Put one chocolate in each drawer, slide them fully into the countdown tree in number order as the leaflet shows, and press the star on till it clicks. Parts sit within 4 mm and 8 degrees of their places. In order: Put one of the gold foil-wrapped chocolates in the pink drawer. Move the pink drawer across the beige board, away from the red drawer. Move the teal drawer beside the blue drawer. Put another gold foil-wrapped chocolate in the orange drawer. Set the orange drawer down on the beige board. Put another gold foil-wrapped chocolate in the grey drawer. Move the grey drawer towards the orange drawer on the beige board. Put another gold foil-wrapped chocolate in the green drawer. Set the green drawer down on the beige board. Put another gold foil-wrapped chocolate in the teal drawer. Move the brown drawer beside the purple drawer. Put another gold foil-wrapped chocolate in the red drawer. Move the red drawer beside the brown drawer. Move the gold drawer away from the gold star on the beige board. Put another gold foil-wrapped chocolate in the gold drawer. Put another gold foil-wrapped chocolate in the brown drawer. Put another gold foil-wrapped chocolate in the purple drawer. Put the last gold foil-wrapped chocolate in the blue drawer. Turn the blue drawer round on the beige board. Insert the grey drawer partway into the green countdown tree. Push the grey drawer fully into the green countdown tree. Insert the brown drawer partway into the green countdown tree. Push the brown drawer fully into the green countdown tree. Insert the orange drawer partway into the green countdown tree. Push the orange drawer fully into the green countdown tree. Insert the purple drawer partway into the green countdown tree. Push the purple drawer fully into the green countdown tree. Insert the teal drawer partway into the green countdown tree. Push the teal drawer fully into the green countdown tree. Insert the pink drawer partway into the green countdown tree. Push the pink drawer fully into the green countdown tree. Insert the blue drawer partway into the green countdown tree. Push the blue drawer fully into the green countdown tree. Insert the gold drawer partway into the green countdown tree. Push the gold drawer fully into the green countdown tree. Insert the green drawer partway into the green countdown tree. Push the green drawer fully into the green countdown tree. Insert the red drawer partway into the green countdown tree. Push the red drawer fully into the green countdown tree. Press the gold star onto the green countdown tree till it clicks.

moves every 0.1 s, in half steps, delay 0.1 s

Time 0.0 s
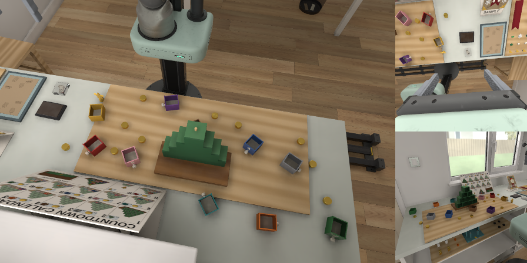C563 R379616401501600499402501517110e449543456

hold
B500502500
B500509500
B500518500
B500527500
B500535500
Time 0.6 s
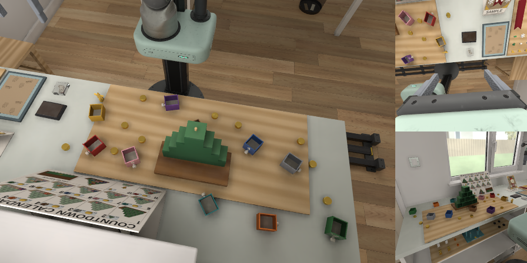C563 R385616400501600499402501517110e457543455

B500543500
B499550500
B499555500
B500559500
B500563500
